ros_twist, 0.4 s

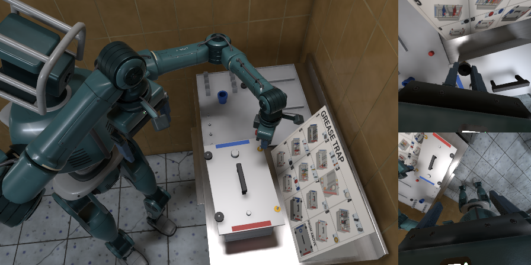R 351 28 562, 0 0 -100, 0 -100 0, 110. L 475 375 200, 0 0 -100, 26 -97 0, 28. Base. Camera 706 -197 1144, -38 42 -83, 80 59 -7

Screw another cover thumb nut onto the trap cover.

right_twist: {linear: {x: 0.000, y: 0.000, z: 0.000}, angular: {x: 0.00, y: 0.00, z: 0.00}}
right_gripper: {position: 0.110}
left_twist: {linear: {x: 0.006, y: -0.006, z: -0.022}, angular: {x: 0.00, y: 0.00, z: 0.00}}
left_gripper: {position: 0.000}
cmd_vel: {linear: {x: 0.000, y: 0.000}, angular: {z: 0.000}}
